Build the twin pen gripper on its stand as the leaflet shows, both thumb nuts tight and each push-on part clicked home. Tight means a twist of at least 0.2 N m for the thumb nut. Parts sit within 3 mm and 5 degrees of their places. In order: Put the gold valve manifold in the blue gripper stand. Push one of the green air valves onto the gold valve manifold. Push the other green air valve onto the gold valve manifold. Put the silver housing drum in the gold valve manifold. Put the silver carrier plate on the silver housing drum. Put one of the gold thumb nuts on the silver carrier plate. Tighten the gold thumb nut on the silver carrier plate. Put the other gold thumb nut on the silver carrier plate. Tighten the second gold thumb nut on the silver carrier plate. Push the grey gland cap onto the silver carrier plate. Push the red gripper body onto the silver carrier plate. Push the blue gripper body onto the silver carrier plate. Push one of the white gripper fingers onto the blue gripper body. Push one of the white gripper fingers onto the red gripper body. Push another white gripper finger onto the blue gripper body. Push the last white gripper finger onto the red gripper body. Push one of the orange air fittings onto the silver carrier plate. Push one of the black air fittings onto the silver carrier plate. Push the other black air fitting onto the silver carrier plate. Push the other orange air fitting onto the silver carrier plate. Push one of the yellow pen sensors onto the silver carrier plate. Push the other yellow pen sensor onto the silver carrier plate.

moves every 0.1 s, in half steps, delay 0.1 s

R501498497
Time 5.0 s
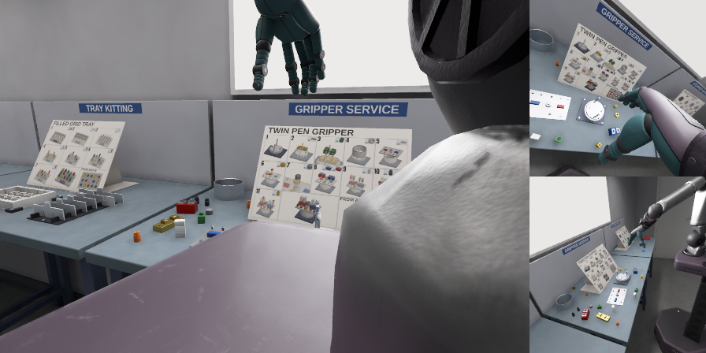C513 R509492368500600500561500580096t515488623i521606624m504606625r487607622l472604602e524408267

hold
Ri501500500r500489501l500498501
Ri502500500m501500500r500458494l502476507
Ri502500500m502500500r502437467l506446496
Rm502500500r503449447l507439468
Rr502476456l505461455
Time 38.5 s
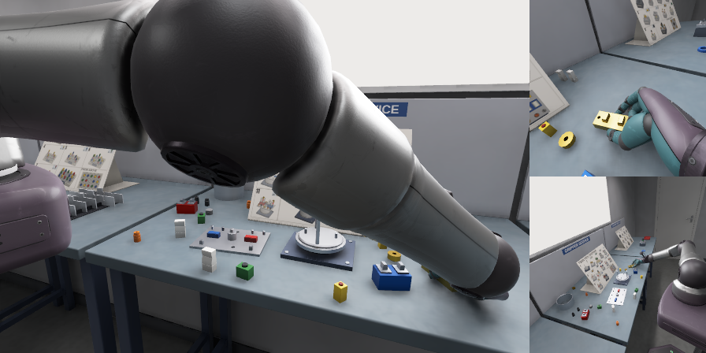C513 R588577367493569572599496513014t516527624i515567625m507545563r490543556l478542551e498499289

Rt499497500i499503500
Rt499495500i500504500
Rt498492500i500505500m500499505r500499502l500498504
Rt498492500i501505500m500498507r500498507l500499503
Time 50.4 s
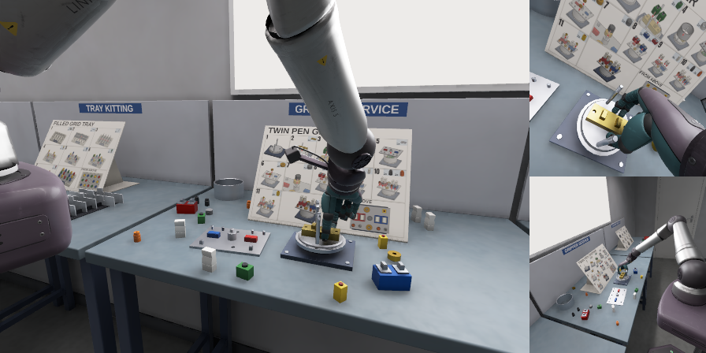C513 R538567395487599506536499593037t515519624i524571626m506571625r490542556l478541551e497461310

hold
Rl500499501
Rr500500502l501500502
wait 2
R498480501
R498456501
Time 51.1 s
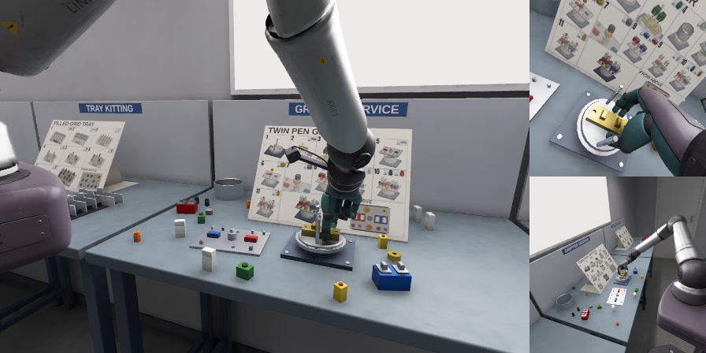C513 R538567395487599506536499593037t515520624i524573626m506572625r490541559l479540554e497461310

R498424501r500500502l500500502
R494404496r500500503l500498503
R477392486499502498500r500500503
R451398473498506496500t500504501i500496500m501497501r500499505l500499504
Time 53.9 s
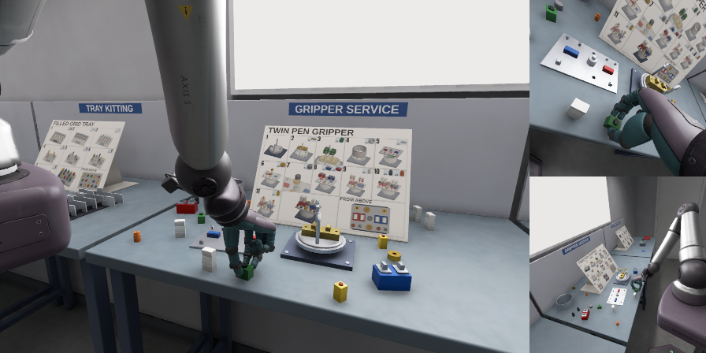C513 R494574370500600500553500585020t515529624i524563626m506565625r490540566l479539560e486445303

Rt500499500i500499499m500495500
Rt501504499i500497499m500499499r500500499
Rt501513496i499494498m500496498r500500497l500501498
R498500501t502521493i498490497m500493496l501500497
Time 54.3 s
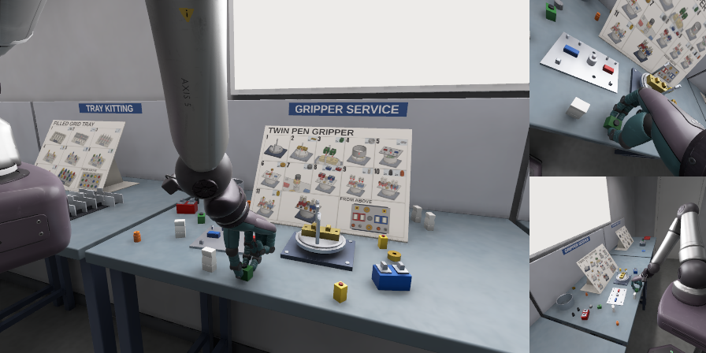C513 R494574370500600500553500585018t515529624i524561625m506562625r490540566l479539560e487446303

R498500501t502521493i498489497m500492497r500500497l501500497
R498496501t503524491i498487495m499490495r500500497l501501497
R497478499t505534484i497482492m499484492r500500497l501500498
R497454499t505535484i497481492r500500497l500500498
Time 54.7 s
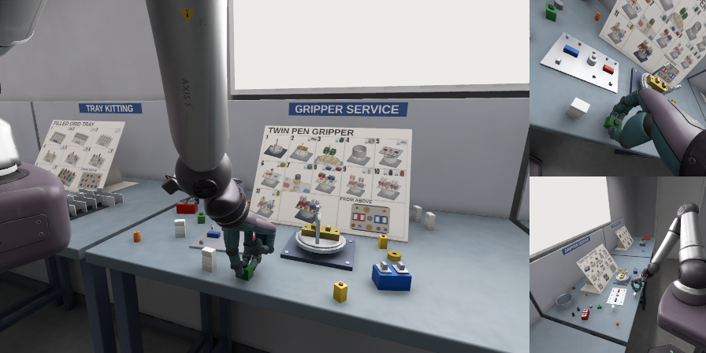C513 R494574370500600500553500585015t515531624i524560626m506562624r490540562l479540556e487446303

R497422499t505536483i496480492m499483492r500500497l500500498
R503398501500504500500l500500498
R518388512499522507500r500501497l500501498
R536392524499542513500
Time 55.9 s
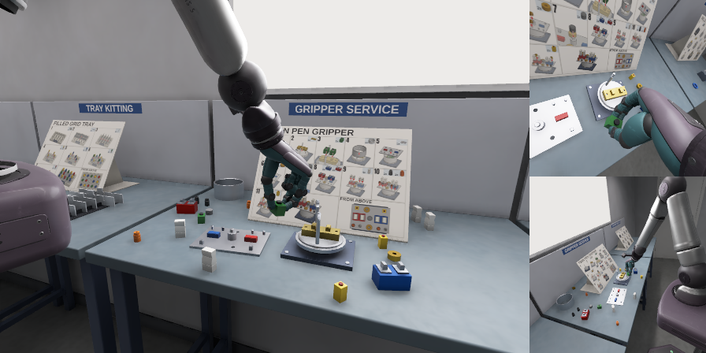C513 R511547383484598507593512536014t514532624i521560626m507561624r490543556l478541551e456418339

R544500531496548495500
R545504533492550492500e421556667
R548508536491550489500e410582676
R551512539487552486500e409610674
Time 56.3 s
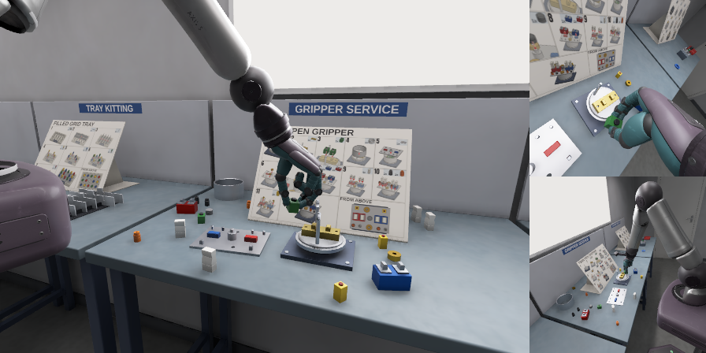C513 R519548389489599509599511507014t514532624i521560626m507561624r490543556l478541551e446423364

R553522538486552487500e414636665
R549530538484550487500e427654644
R538540527487542490500
R523542518491532493500
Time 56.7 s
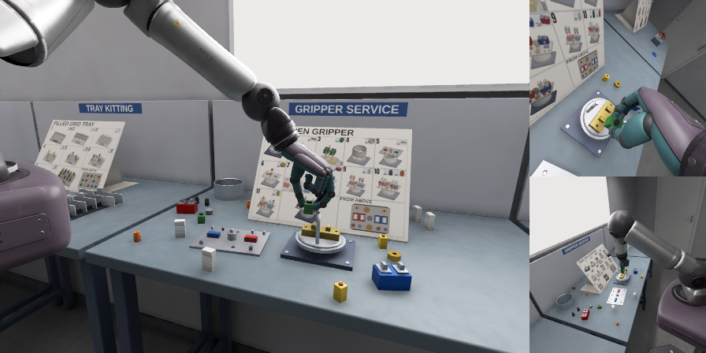C513 R529552395497600503597503477014t514532624i521560626m507561624r490543556l478541551e432444392

R511530506496520495500
hold
hold
R500500496
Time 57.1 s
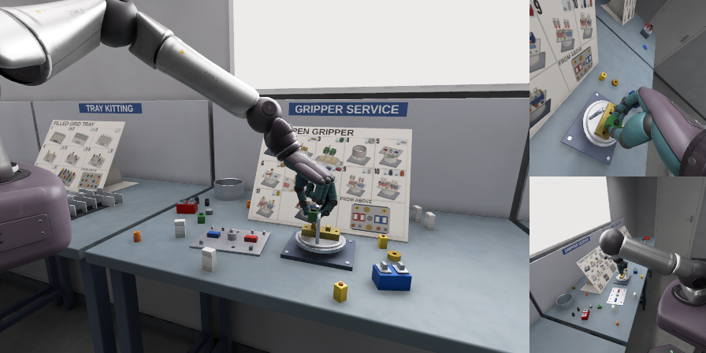C513 R531556397500600500594500465014t514532624i521560626m507561624r490543556l478541551e428459402

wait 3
R502500495
R504502494
hold
hold
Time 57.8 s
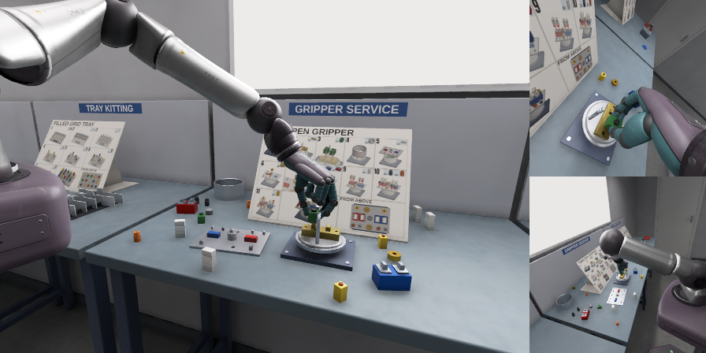C513 R531557397500600500594500465014t514532624i521560626m507561624r490543556l478541551e428459402

hold
R501502497500506500500
R502504499500510500500
R502508499
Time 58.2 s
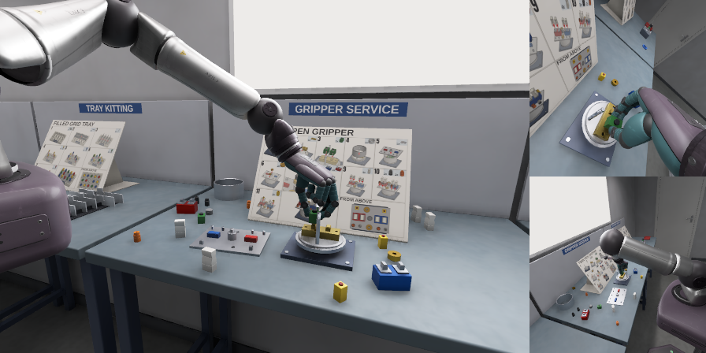C513 R531557397500600500594500465014t514532624i521560626m507561624r490543556l478541551e429459402

R500510500
R499512498
R500512496
R500508496
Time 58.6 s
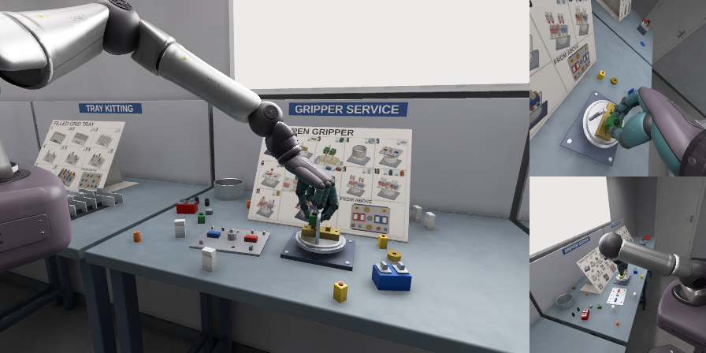C513 R531559397500600500592500461014t515532624i521560626m507561624r490543556l478541551e428462403

hold
hold
R500506496
R500510496
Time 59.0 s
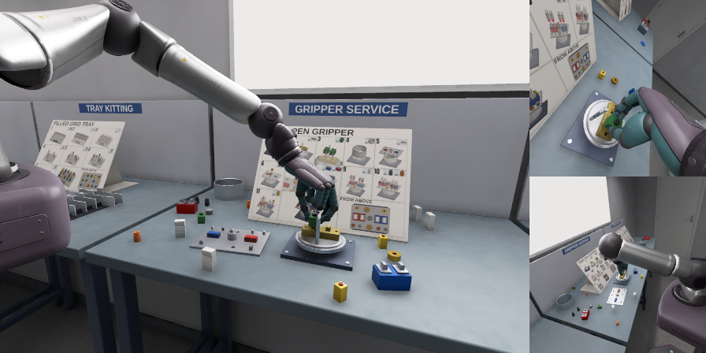C513 R531559397501600500592500461014t515532624i521560626m507561624r490543556l478541551e429462403

R498514496
R498518496
R498520496
R500524496
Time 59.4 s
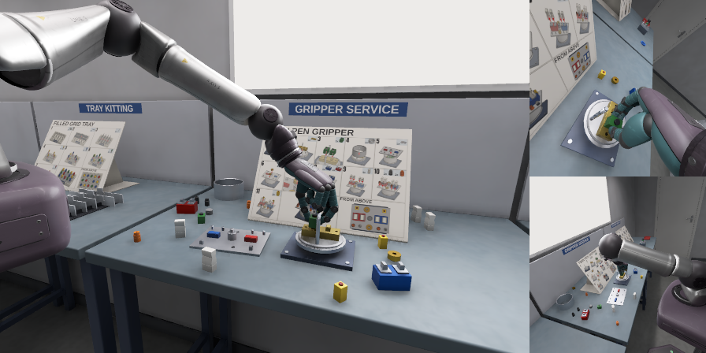C513 R531560397501600500592499461014t514532624i521560626m507561624r490543556l478541551e429463403

R498528496
R500528496
R498528496
hold
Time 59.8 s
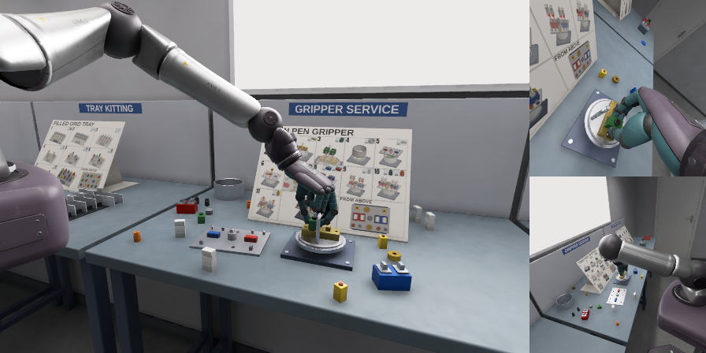C513 R532561397501600500592499461014t514531624i521560625m507560624r490543556l478541551e429464404

R499528498
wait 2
R498510496t504529488i499486494m499489495
R501496497t501510498i500495499m499496499
R501494497t500499500i500501500m500501500
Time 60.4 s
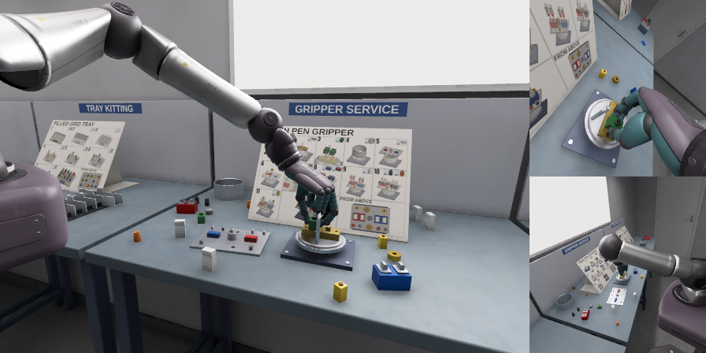C513 R532562397501600501592499461014t514531624i521559625m507560623r490543556l478541551e430464404

Rt500497500i500503500m500503500
Rt500497499i499505500m501504500
hold
Rm500501500
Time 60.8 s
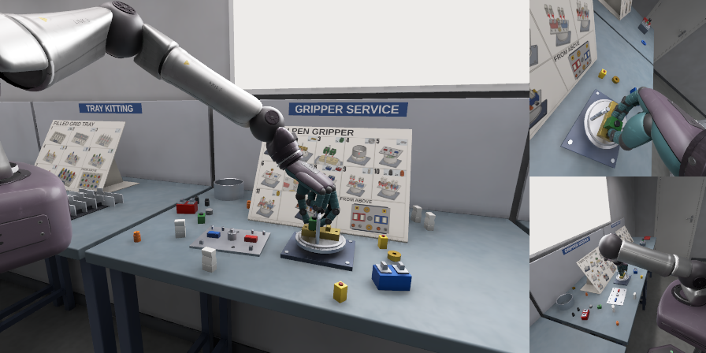C513 R532561397500600500592500461021t514527624i521562625m507562623r490543556l478541551e429463403

Rt501500500i501502500m500501500r500498502l500499502
Rt501501501i501502500m499501501r500497504l501497503
Ri502502500m499502501r500498507l501498505
R499498498i502502500l500500504
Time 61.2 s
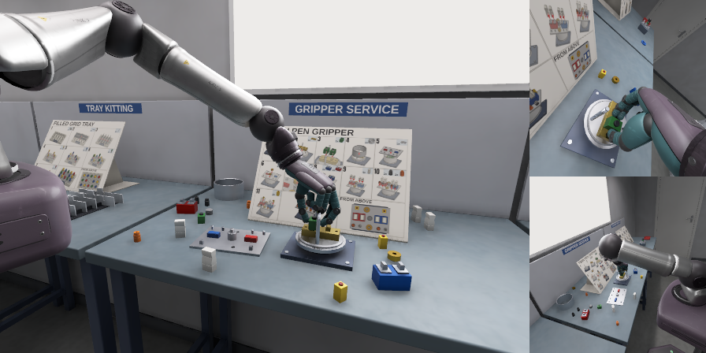C513 R532561397500600500592500461024t515526624i521565625m507565624r490541559l478539554e429463403

Ri502501500m500501501r500500504l500500503
Rm500501501r500500502
R499500498r500500502l500500502
Rr500500502
Rl501500502
R501492497
R501478497
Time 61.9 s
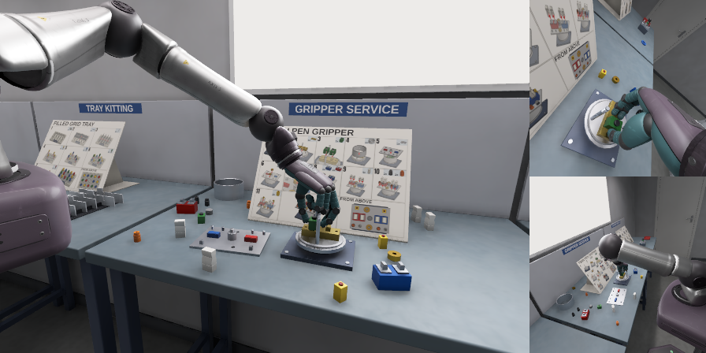C513 R532561397500600500592500461025t515527624i524566625m506566625r490540566l478539559e429463404

R501468497
R499464498
R498472496
hold
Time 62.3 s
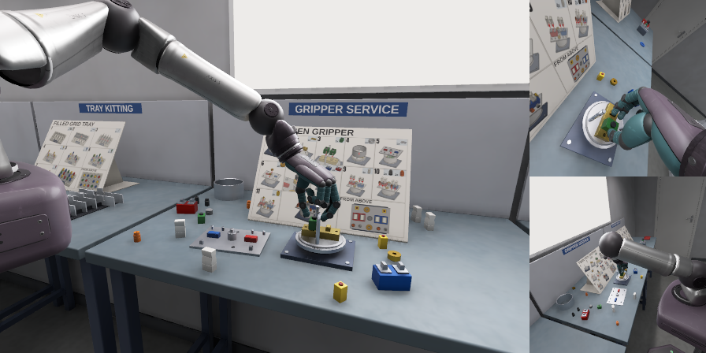C513 R532557397500600500592500461025t515527624i524566625m506566626r490540566l479539560e428461403

hold
R501498497
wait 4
Rt500496501i500506502m500497497
Rt500484502i498519503m499484486
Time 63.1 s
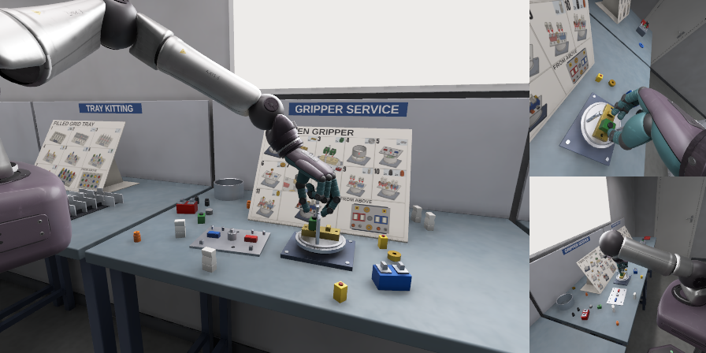C513 R532555397500600500592500461025t515527624i524566625m506566626r490540566l479539560e428460402

Rt500471501i495530501m499477467
Rt500467498i495531497m500483462
Rt501476496i494520495m501493466
Ri496509497m501500482
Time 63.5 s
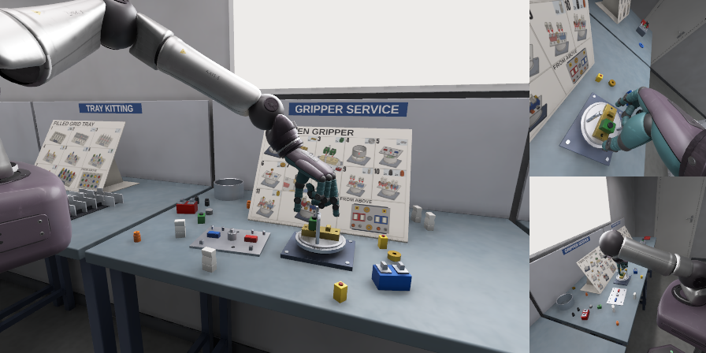C513 R532555397500600500592500461055t515500626i520596627m505544594r490540566l479539560e428460402

Rm500500492
Rm500500497
hold
hold
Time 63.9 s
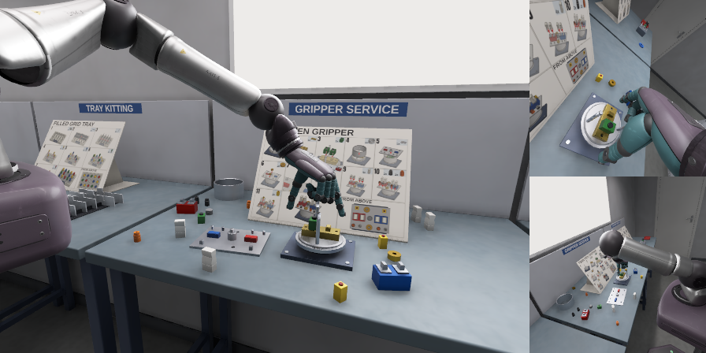C513 R532555397500600500592500461071t515488623i516605624m506543575r490540566l479539560e428460402

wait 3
R499496498t500502501i500499500
R493480499502492499500t499518502i499489502
R481464502502482499500i499488501
R455458506504466500500i500485501
R428464514504452500500t500509500i500489500
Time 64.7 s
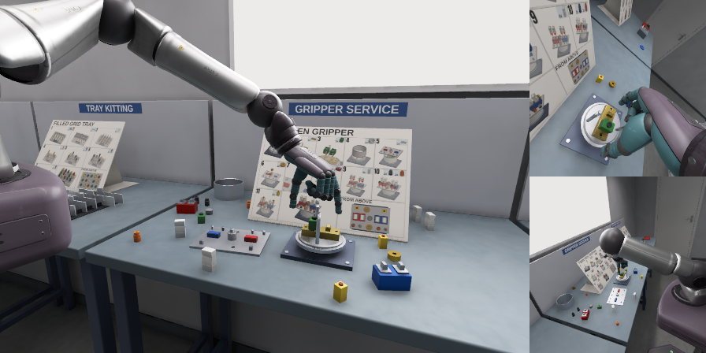C513 R531552397501600500594500465053t515502625i515596626m506543575r490540566l479539560e427456401

R405482517504438500500t500512500i500488500
R393498520504428500500t501512500i500489500
R391512521507424501500t500510500i500489500
R397514523507422501500t501507499i501491499m500500499r500500499l500500499
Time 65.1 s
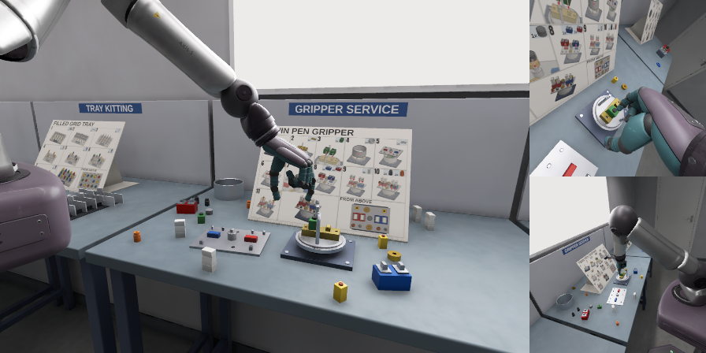C513 R516548400500600503600500497032t515515625i515581626m506543575r490540566l479539560e424437388

R403514527507420501500t500500499i500496500m500500499r500500501l499500500
R405512532508418503500t500503499i500494499r500499500l500500499
R409514537508418503500t501515497i502483496m500500498r500500498l500500498
R412514542509420505500t500504500i500496499m500500501r500500499l501500500
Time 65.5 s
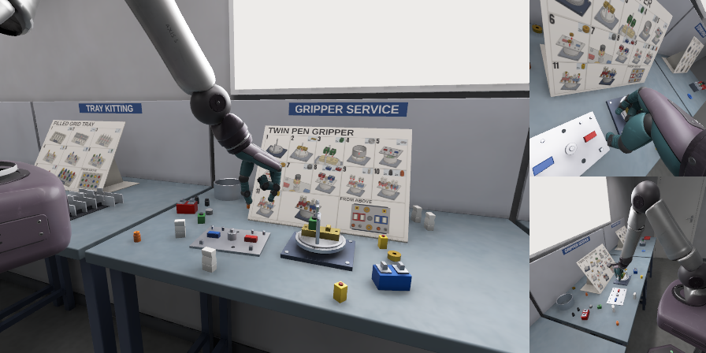C513 R499552405497600505590500543023t515520624i515573625m506543574r490540566l478539559e440423367

R416516547507420506500t500497501i499506501r500500501
R416516553506420508500
R419518561504420509500l500500501
R422518566504420509500
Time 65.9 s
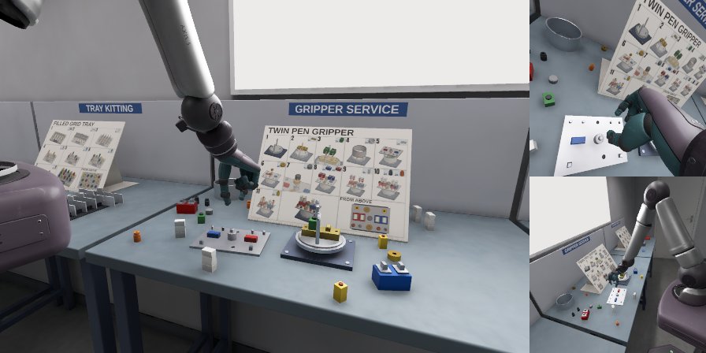C513 R485554412493600506565500576018t515524624i516570625m506543574r490540566l479539559e456423353

R424520572504422509500
R426522575503424507500t500499500
R432524575503434507500
R439528570502442506500
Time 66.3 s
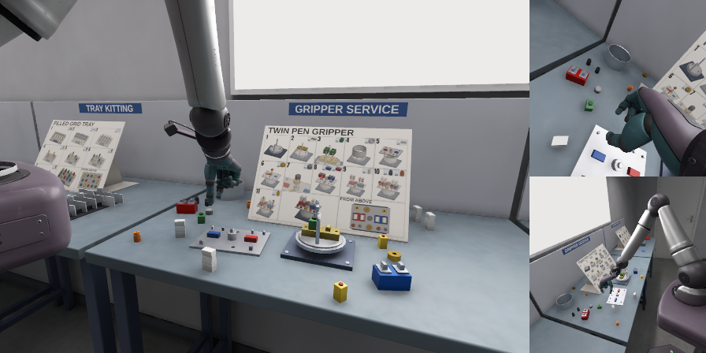C513 R470557426486599502517501599023t515521624i515573625m506543574r490540566l479539560e477435345

R451534554501456506500
R465534535500468504500
R481524517
R492512506
